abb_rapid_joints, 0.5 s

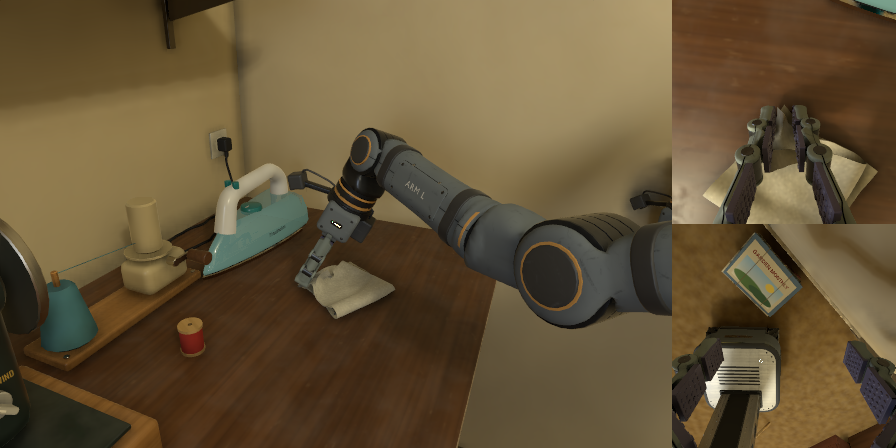R joints 25 0 90 0 -115 0, 532 -217 -21, 0 0 -100, 0 -100 0, 106. L joints 55 9 44 -15 -80 47, 714 392 30, 27 38 -88, 81 -59 0, 16. Torso joints 593. Camera 76 600 406, 85 -34 -40, -37 -93 1
T_ROB_R: MoveAbsJ [25.4,0.1,89.8,0.1,-115.1,0.0], vmax, fine, tool0;
T_ROB_R: g_MoveTo 105.9;
T_ROB_L: MoveAbsJ [55.0,9.2,44.0,-15.0,-80.1,47.1], vmax, fine, tool0;
T_ROB_L: g_MoveTo 15.7;
Set_torso [592.9];

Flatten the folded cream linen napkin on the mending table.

T_ROB_L: MoveAbsJ [55.1,9.1,50.1,-15.0,-86.0,45.6], vmax, fine, tool0;
